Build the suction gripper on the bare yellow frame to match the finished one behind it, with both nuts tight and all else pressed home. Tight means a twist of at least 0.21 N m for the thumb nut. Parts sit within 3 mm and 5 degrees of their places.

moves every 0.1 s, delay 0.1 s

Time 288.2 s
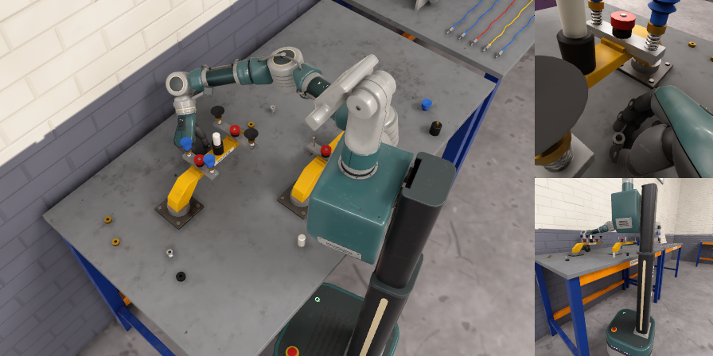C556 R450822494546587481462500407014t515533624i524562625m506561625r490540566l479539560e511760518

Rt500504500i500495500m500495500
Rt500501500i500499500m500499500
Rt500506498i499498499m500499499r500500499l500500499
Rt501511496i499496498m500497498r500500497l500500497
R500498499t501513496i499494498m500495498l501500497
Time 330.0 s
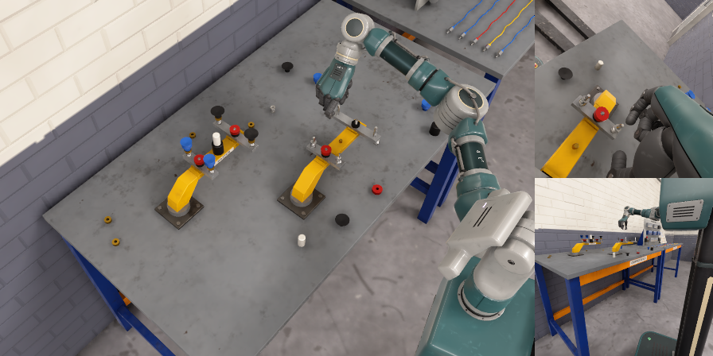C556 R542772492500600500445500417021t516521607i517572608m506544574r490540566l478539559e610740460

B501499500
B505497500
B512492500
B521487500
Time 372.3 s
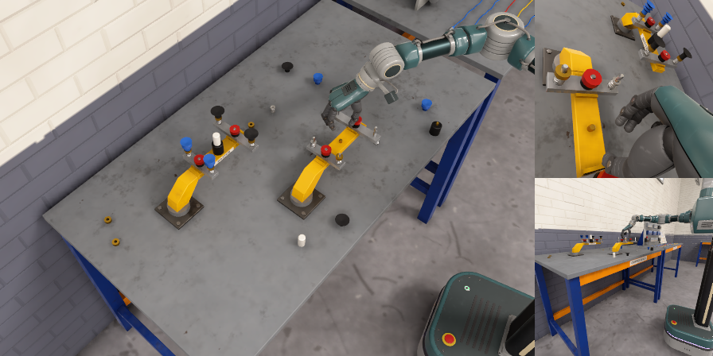C556 R547792500500600500402500479033t517523624i523572626m507572626r490540564l479538558e650742528

R515499512t499498501l500501501
R518499506t500497501
R518500500t500493501l500501501
R515500493t502490502e510498506
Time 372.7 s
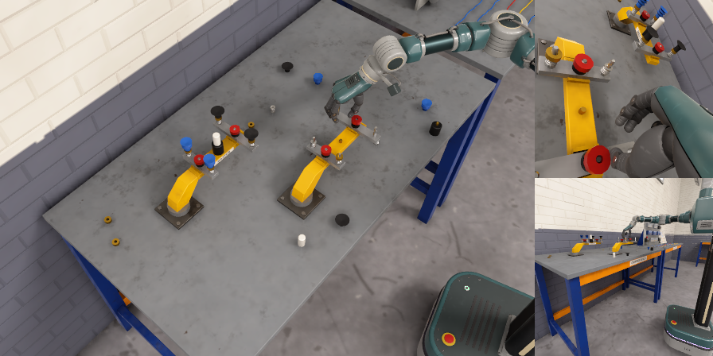C556 R551792505499600500402499479028t513529623i523572626m507572626r490540566l478539559e655743531

R512500487t504490502e505497503
R506500483t506493501e498497499
R499500482t507497500
R491500484t507501500
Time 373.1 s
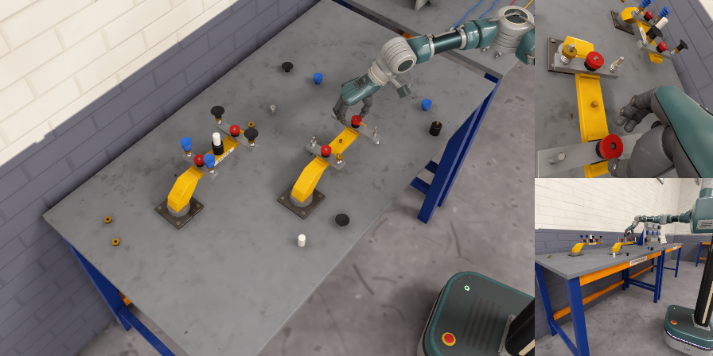C556 R556792502500600501402500479042t512515625i523572626m507572626r490540566l478539559e658741532

R485500488t506505500
R481500494t504510500
R479500501t500514499
R484500509t496516499
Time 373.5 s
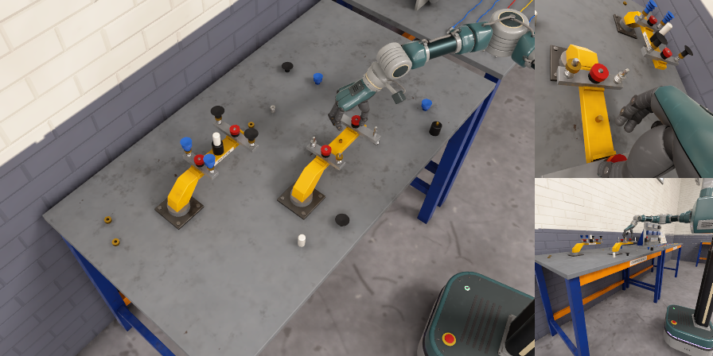C556 R552792498500600500402500479047t522510625i523572626m507572626r490540566l478539559e653741529

R494500514t494511498
R506499514t495502500
R514498511t497497500
R517499505
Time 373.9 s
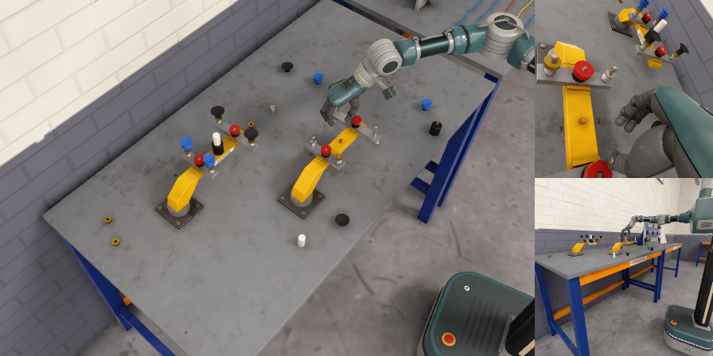C556 R549792504500600500402500479030t516527624i523572626m507572626r490540566l478539559e653743530

R518500500t499492501
R516500493t501490502
R512500487t503489502e505498503
R505501483t506492502
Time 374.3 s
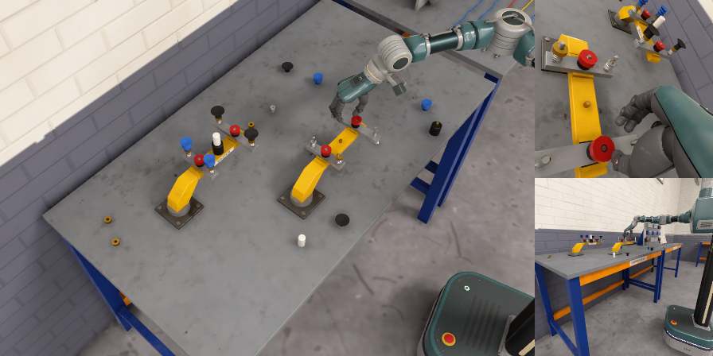C556 R555792505499600500402499479034t510523624i523572626m507572626r490540566l478539559e658742533

R498501481t507496501
R491501483t507501500
R486500488t506505500
R481500495t504510499
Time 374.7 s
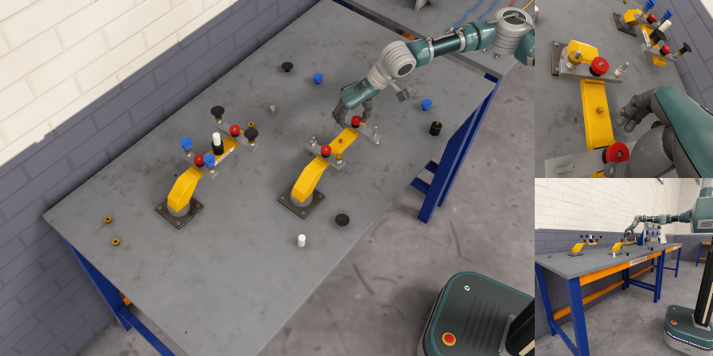C556 R554792499500600500402500479047t517509625i523572626m507572626r490540566l478539559e655742530

R479500501t500514499
R484499508t496516499
R493500514t493512499
R506500514t495503500
